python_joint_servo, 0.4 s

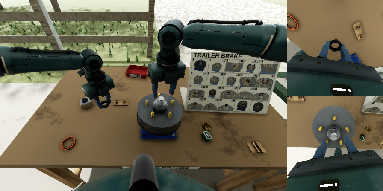R joints 101 25 -97 94 100 -87 53, 463 -73 1012, 0 0 -100, 26 -97 0, 56. L joints 99 35 -114 91 98 -72 97, 498 177 917, 0 0 -100, 70 -72 0, 35. Torso joints 407. Base. Head 0 44. Camera 112 1 1338, 72 0 -70, 0 -100 0
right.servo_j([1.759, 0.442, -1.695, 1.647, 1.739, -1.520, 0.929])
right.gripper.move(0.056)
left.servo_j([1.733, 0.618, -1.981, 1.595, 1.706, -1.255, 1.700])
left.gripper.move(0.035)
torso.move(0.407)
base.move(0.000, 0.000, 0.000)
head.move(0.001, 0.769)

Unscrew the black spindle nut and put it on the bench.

right.servo_j([1.763, 0.422, -1.687, 1.628, 1.744, -1.525, 0.930])
left.servo_j([1.668, 0.745, -2.050, 1.505, 1.684, -1.167, 1.296])
left.gripper.move(0.025)
torso.move(0.403)
